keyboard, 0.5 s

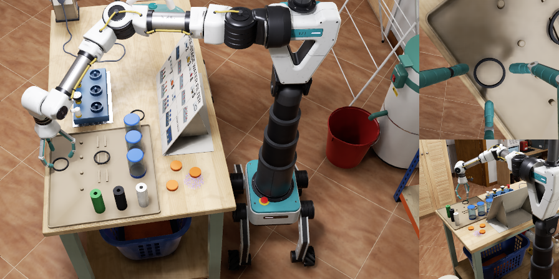R -530 1500 1111, 0 100 0, 61 0 -80, 69, tips 0 -41 199, 36 20 200, -35 20 200. Base. Camera 2414, 1 78 62, 100 -1 0

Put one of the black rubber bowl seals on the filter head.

> a1 f31 s1
